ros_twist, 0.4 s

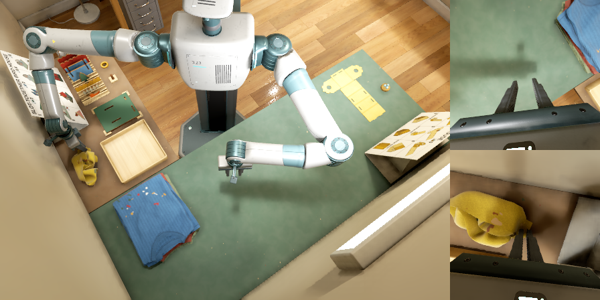R 295 -664 14, 3 2 -100, -81 -59 -4, 10. L 466 93 212, 0 0 -100, 7 -100 0, 40. Base. Camera 833 53 1452, -35 0 -94, -2 100 1

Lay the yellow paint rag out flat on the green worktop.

right_twist: {linear: {x: 0.004, y: 0.003, z: -0.002}, angular: {x: 0.01, y: -0.01, z: 0.00}}
right_gripper: {position: 0.004}
left_twist: {linear: {x: 0.000, y: 0.000, z: 0.000}, angular: {x: 0.00, y: 0.00, z: 0.00}}
left_gripper: {position: 0.040}
cmd_vel: {linear: {x: 0.000, y: 0.000}, angular: {z: 0.000}}
